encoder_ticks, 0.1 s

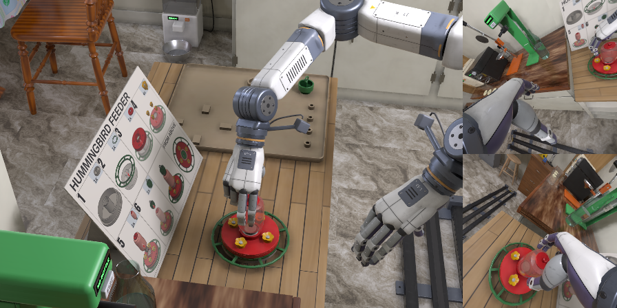R joints 88 56 -102 89 110 -44 -35, 589 -248 115, 0 0 -100, 54 84 0, 67, tips 15 5 124, 24 88 125, 6 88 125, -10 40 66, -22 39 60. L joints 105 31 -91 126 -113 91 -84, 456 47 272, 0 0 -100, -100 0 0, 96, tips 15 12 123, 21 -106 124, 4 -106 125, -13 -107 122, -28 -104 102. Torso joints 738. Base. Camera 958 630 1099, -26 -70 -66, -94 35 0
3050,2688,885,3064,3296,1550,1649,67,15,5,124,24,88,125,6,88,125,-10,40,66,-22,39,60,3243,2399,1010,3487,767,3086,1088,96,15,12,123,21,-106,124,4,-106,125,-13,-107,122,-28,-104,102,738,0,0,2048

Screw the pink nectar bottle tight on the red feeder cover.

2965,2630,1016,2932,3404,1345,1307,68,15,5,124,24,88,125,6,88,125,-10,40,65,-22,39,60,3241,2400,1008,3487,764,3084,1088,96,15,12,123,21,-106,124,4,-106,125,-13,-107,122,-28,-104,102,739,0,0,2048
